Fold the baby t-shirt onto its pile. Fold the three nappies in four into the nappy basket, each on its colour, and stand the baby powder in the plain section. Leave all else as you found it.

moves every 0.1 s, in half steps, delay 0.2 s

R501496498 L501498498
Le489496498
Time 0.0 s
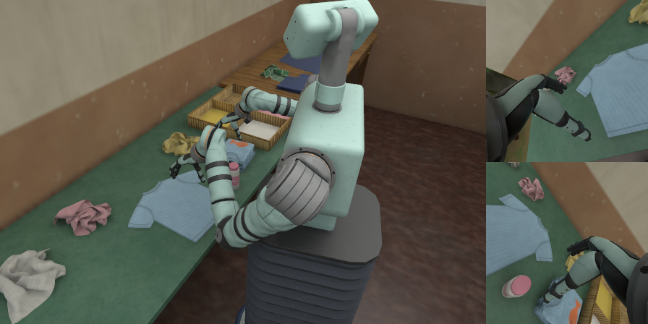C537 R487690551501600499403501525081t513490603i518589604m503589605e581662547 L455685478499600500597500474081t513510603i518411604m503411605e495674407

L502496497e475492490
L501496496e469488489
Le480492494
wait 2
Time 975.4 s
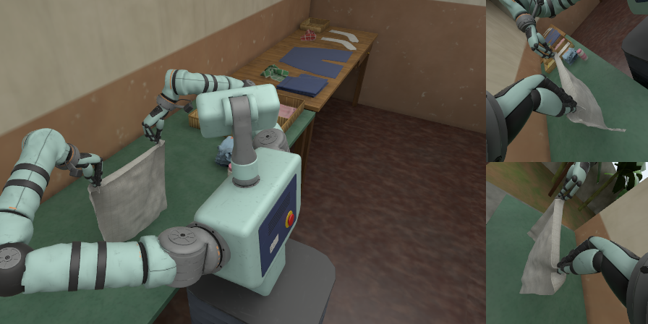C537 R432656491501600500414500450000t513535606i518541605m503540606e504638546 L403655437500600500461500408000t511465605i518461605m502460606e402628346

B499488500
hold
L496498488
hold
hold
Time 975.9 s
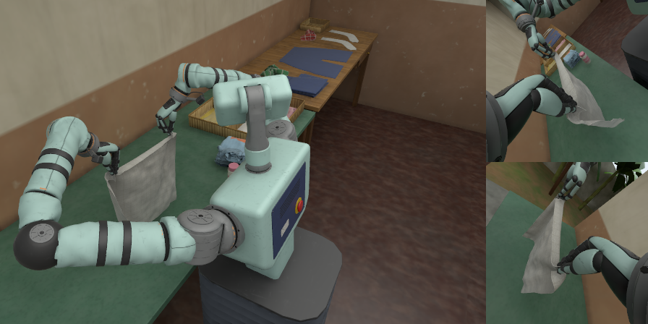C537 R438656501501600500413501450000t513535606i518541605m503540606e510638555 L409655447500600500460500408000t511465605i518461605m502460606e408628355

hold
hold
R501496498
hold
hold
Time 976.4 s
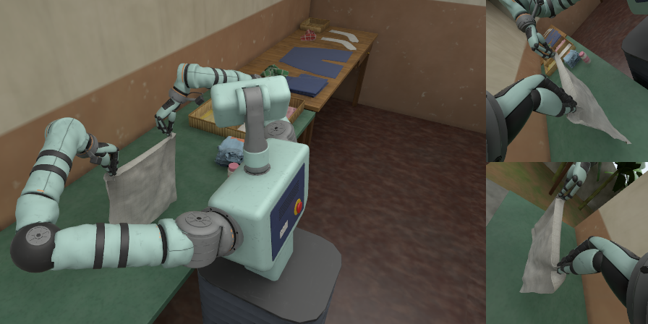C537 R438656501501600500413501450000t513535606i518541605m503540606e510638556 L409655447500600500460500408000t511465605i518461605m502460606e408628356

hold
hold
hold
hold
hold
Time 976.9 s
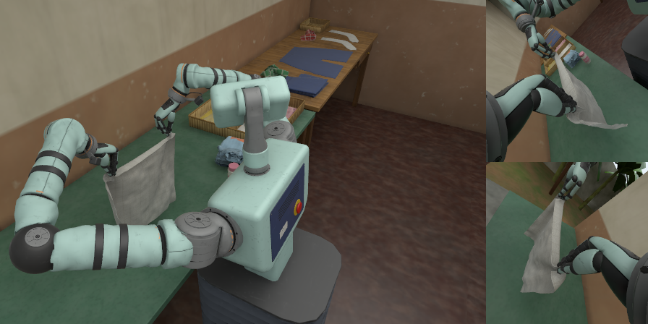C537 R438656500501600500413501450000t513535606i518541605m503540606e510638555 L408655446500600501460500408000t511465605i518461605m502460606e408628356

hold
hold
hold
hold
hold
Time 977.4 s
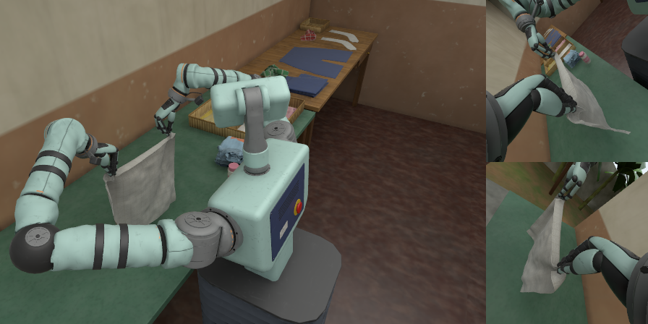C537 R438656500501600500413501450000t513535606i518541605m503540606e510638555 L408655447500600500460500408000t511465605i518461605m502460606e408628356

hold
hold
hold
hold
hold
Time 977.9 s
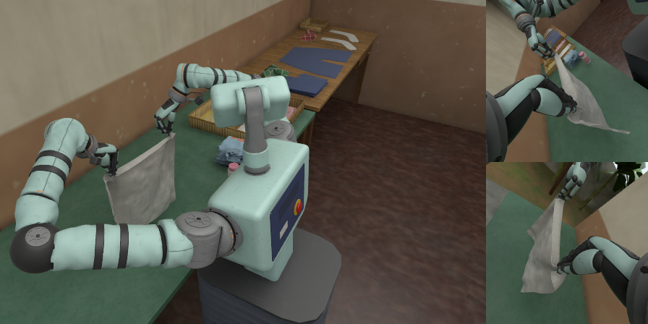C537 R438656500501600500413501450000t513535606i518541605m503540606e510638555 L408655447500600500460500408000t511465605i518461605m502460606e408628356

hold
hold
hold
hold
hold
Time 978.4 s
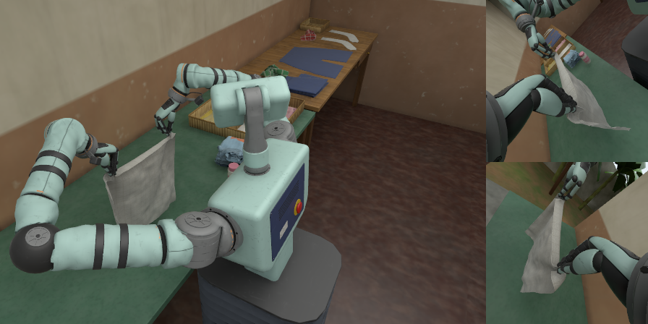C537 R438656500501600500413501450000t513535606i518541605m503540606e510638555 L408655447500600500460500408000t511465605i518461605m502460606e408628356

hold
hold
hold
hold
hold
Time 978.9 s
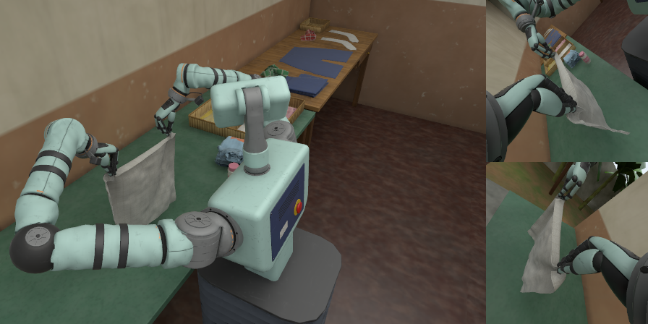C537 R438656500501600500413501450000t513535606i518541605m503540606e510638555 L408655447500600500460500408000t511465605i518461605m502460606e408628356

hold
hold
hold
hold
R504498481500498500500 L504500483
R507500461500494500500 L507504466
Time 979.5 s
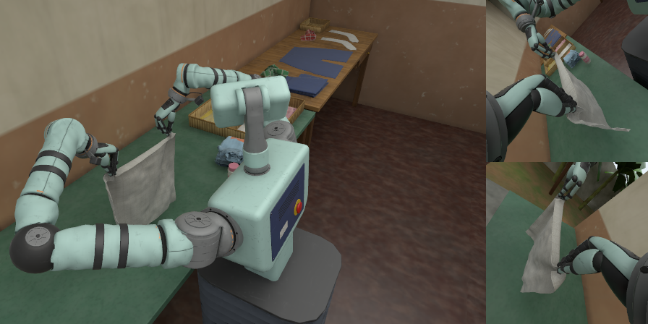C537 R438656500501600500413501450000t513535606i518541605m503540606e510638555 L408655447500600500460500408000t511465605i518461605m502460606e408628356

R510502446500492500500 L508508450
R514506437499490502500 L510512444
R515510442499488502500 L512518447
R516514455500488500500 L514524459
R520520468500488500500 L518530471498500499500
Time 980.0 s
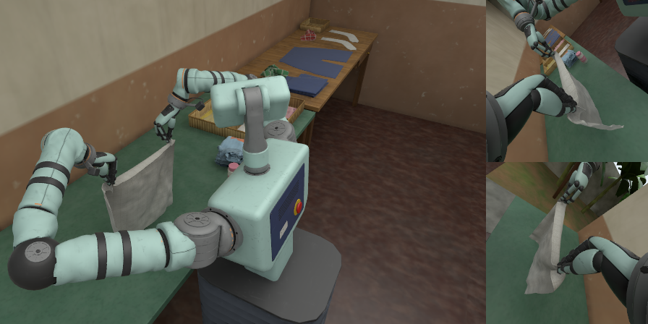C537 R440657490501600500417501445000t512535606i518541605m503540606e505637554 L410658437499600501460500408000t511465605i518461605m502460606e411629346

R522528479499490502500 L522534479
R522536486498492499500 L522540486
R516542491498492499500 L515544493
R495542504500494500500 L494542505500500500500
R474536516 L475536515
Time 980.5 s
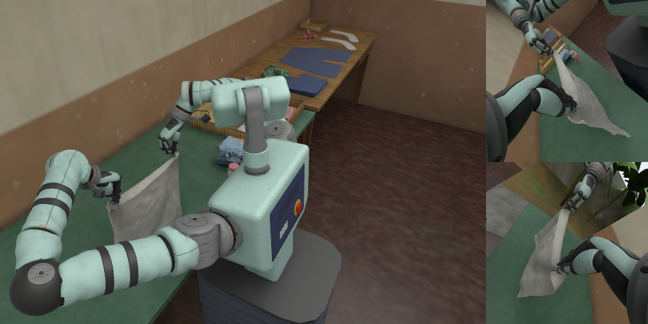C537 R444664481501600500422501437000t512535606i518540605m503540606e503641553 L414667429500600500461500408000t511465605i518461605m502460606e416632337

R463530523 L465528522
R459528525 L463524523
R457526524 L463522523
R460522523 L464520521
R458518522 L465516520e484512528
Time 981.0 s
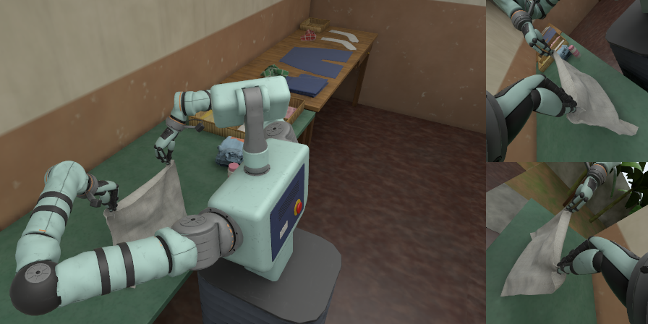C537 R437675485501600500424501435000t512535606i518540605m503540606e501650553 L407677433501600500461500408000t511465605i518461605m502460606e412637342

R456518521e479528488 L462516520e484510530
R459522521 L461520522
R463526523 L462524520
R463526523 L464526521
R464530521 L465528520
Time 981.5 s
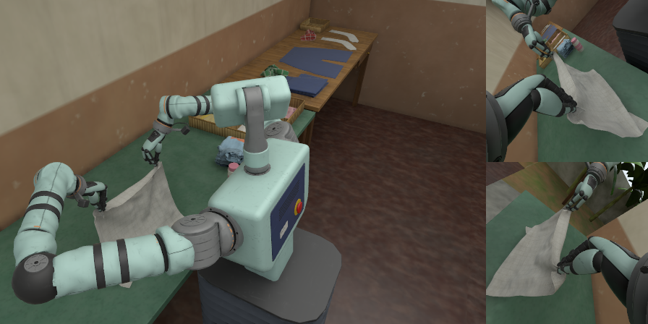C537 R425681491501600500424501435000t512535606i518540605m503540606e497657551 L396683439501600500461501408000t511465605i518461605m502460606e407641349

R465532520 L468532519
R465532520 L468534519
R466534518 L466534521
R465536520 L468534519
R466536521 L469536517
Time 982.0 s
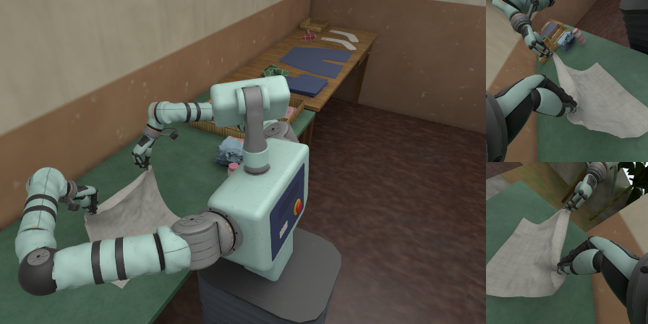C537 R414690497501600500424501435000t512535606i518540605m503540606e492663548 L386693445501600500461500408000t511465605i518461605m502460606e404648357

R468536519 L469534517
R467536516 L469532517
R469536517 L469532517
R470536519 L466534518
R472534517 L467534516
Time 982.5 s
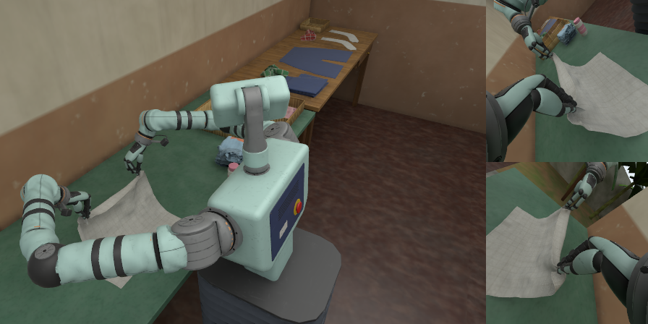C537 R404701503501600500424501435000t512535606i518540605m503540606e488669543 L376703450501600500461501408000t511465605i518461605m502460606e402655367

R478528514 L475526515
R486518510 L483518510
R495508504
L502498501
hold
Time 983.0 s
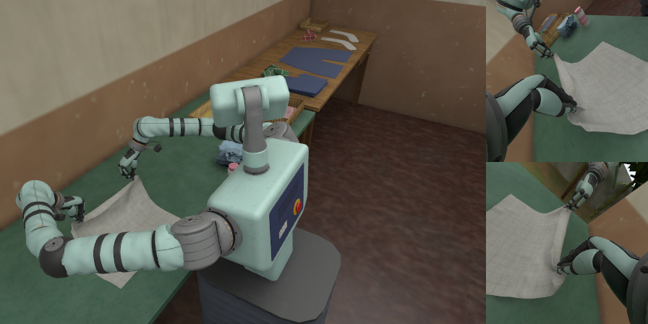C537 R396711507501600500424501435000t512535606i518540605m503540606e484673538 L368712454501600500461501408000t511465605i518461605m502460606e401661376

hold
hold
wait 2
R505506496 L505506496
R510518492500498500500 L509514494
R517528490 L514522490e501508491
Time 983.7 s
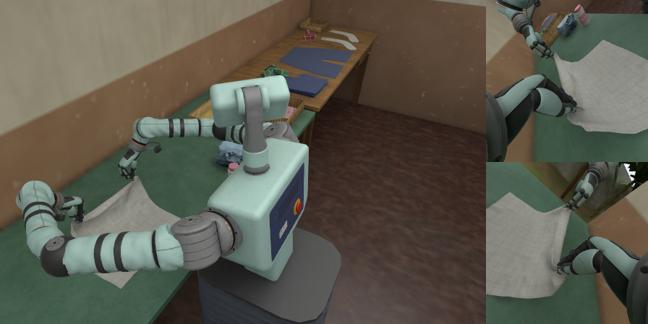C537 R396711507501600500424501435000t512535606i518540605m503540606e484674538 L367712454500600500461500408000t511465605i518461605m502460606e401661377

R522532486500498500500 L520528489
R526530484499498502500 L523528487
R530526484499496502500 L528524483
R534524482500496500500 L535522480
R538522480 L539522478
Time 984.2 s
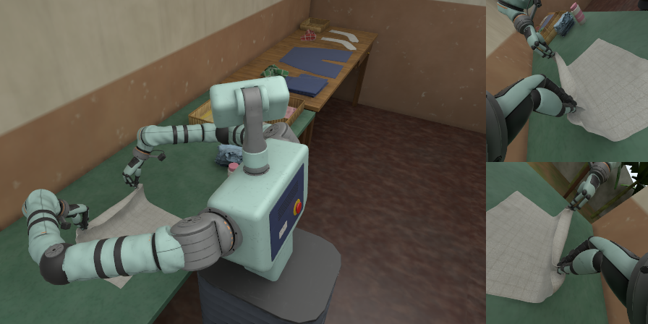C537 R400719504500600500425500434000t512535606i518540605m503540606e487679539 L371719452500600500461500408000t511465605i518461605m502460606e401664372

R541520479500498500500 L541522479
R541520479500496500500 L540520481
R538522480 L538520480
R538522480 L538520480
R540520481 L538518480
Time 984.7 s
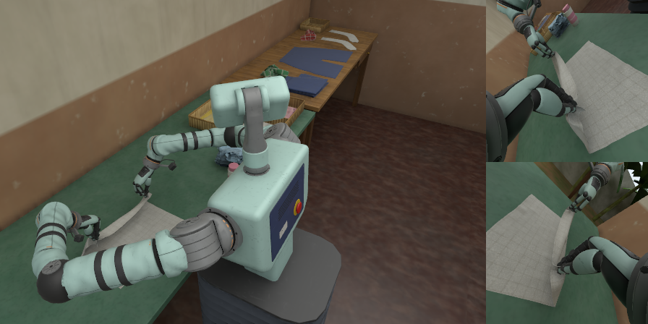C537 R410726499500600500427500432000t512535606i518540605m503540606e494684541 L381726447499600501461500408000t511465605i518461605m502460606e403666363

R541518479 L538518480e507502478
R539518478 L538518480e507500478
R538518480 L537516482
R530514484 L530510484
R521508490 L521508490
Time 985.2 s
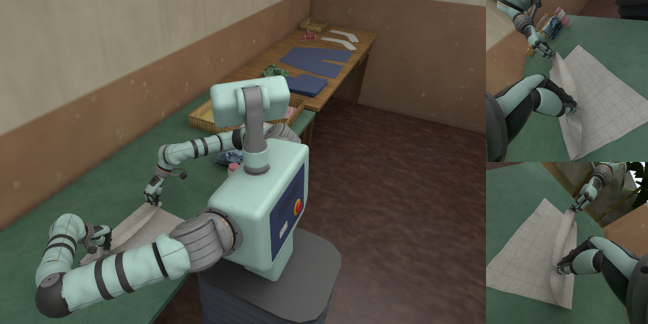C537 R420732493500600500427500431000t512535606i518540605m503540606e501688543 L391732441500600501461500408000t511465605i518461605m502460606e406667356

R512502493 L511504495
hold
hold
L503496499
hold
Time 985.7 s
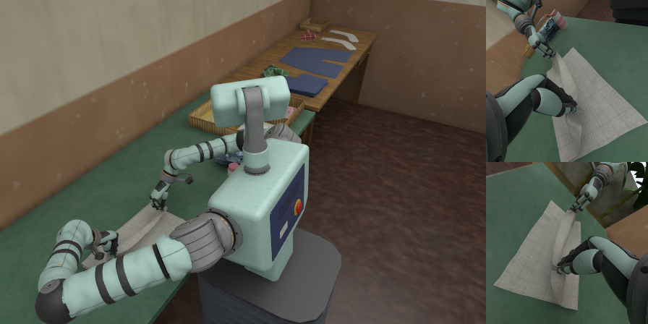C537 R425735491500600500427500431000t512535606i518540605m503540606e505690543 L395735439500600500461500408000t511465605i518461604m502460606e407668353

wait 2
R509500497 L511500495
R520502492 L520504489
R528506488 L525508485
R532510485 L528510483
R530514484 L528512483
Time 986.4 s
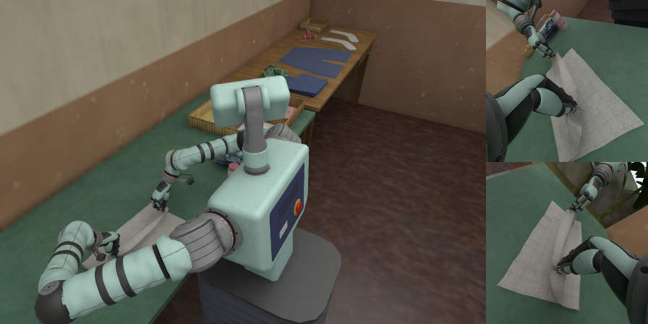C537 R427735490500600500427500431000t512535606i518540605m503540606e506691544 L397735438500600500461500408000t511465605i518461604m502460606e408667351

R526516486 L527516485
R522518489499500497500 L522518489
R518520491 L520518492
R515522493 L517520492
R513522495 L515522493
